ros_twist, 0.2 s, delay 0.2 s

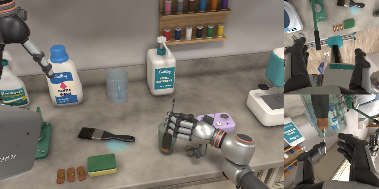R 627 -259 1058, 48 88 2, -86 46 25, 31, tips 0 -25 145, 23 25 147, 0 24 146, -23 23 146. L 465 135 1319, 0 0 -100, 0 -100 0, 126, tips 0 76 145, 23 -74 147, 0 -74 147, -23 -74 147. Base. Camera -93 -245 1670, 81 10 -58, 12 -99 -1

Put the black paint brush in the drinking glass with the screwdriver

right_twist: {linear: {x: -0.040, y: -0.077, z: 0.032}, angular: {x: 0.00, y: 0.00, z: 0.00}}
right_gripper: {position: 0.075}
right_thumb: {thumb_x: 0.000, thumb_y: -0.015, thumb_z: 0.000}
right_index: {index_x: 0.000, index_y: 0.014, index_z: 0.000}
right_middle: {middle_x: 0.000, middle_y: 0.016, middle_z: 0.000}
right_ring: {ring_x: 0.000, ring_y: 0.018, ring_z: 0.000}
left_twist: {linear: {x: 0.000, y: 0.000, z: 0.000}, angular: {x: 0.00, y: 0.00, z: 0.00}}
left_gripper: {position: 0.126}
left_thumb: {thumb_x: 0.000, thumb_y: 0.000, thumb_z: 0.000}
left_index: {index_x: 0.000, index_y: 0.000, index_z: 0.000}
left_middle: {middle_x: 0.000, middle_y: 0.000, middle_z: 0.000}
left_ring: {ring_x: 0.000, ring_y: 0.000, ring_z: 0.000}
cmd_vel: {linear: {x: 0.000, y: 0.000}, angular: {z: 0.00}}
